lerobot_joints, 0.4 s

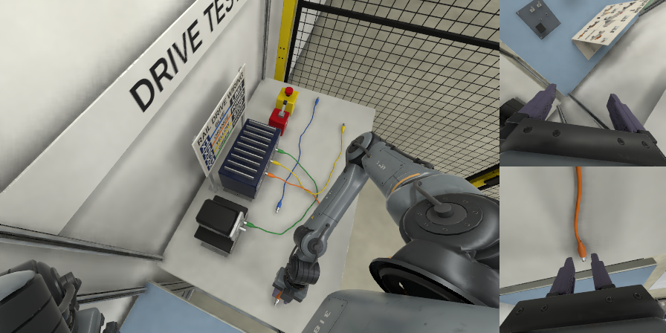R joints 34 47 -112 123 -21 -41 22, 83 -73 45, -11 41 -91, -96 -27 0, 32. L joints 149 17 -126 134 -74 44 151, 309 216 476, -10 46 -89, 53 77 34, 94. Torso joints 623. Base. Head -46 63. Camera 204 -45 876, 32 -33 -89, -72 -70 0
{"right_j1.pos": 34.2, "right_j2.pos": 46.9, "right_j3.pos": -111.6, "right_j4.pos": 123.1, "right_j5.pos": -21.4, "right_j6.pos": -41.5, "right_j7.pos": 21.9, "right_grip.pos": 34, "left_j1.pos": 149.3, "left_j2.pos": 17.3, "left_j3.pos": -125.9, "left_j4.pos": 134.0, "left_j5.pos": -73.5, "left_j6.pos": 43.6, "left_j7.pos": 151.3, "left_grip.pos": 100, "t1.pos": 623.1, "forward.pos": 0.0, "left.pos": 0.0, "turn_left.pos": 0.0, "pan.pos": -45.8, "tilt.pos": 63.0}

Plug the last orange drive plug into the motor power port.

{"right_j1.pos": 32.3, "right_j2.pos": 44.7, "right_j3.pos": -111.6, "right_j4.pos": 118.1, "right_j5.pos": -19.0, "right_j6.pos": -39.6, "right_j7.pos": 20.0, "right_grip.pos": 34, "left_j1.pos": 149.3, "left_j2.pos": 17.3, "left_j3.pos": -125.9, "left_j4.pos": 134.0, "left_j5.pos": -73.5, "left_j6.pos": 43.6, "left_j7.pos": 151.3, "left_grip.pos": 100, "t1.pos": 623.1, "forward.pos": -0.1, "left.pos": 0.0, "turn_left.pos": 0.0, "pan.pos": -45.7, "tilt.pos": 63.0}
